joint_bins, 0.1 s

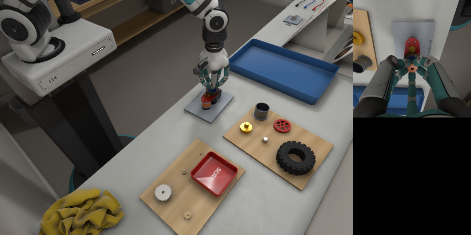R joints -38 42 96 0 42 -88, 507 347 108, 0 0 -100, -59 81 0, 20, tips 0 -17 146, 17 -6 146, 11 15 146, -11 14 146, -16 -5 146. Torso joints 780. Camera 849 -211 680, -46 46 -76, 78 62 -9

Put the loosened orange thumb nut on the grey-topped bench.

128 128 128 127 129 89 8 128 128 128 128 128 128 128 128 128 128 128 128 128 128 128 128
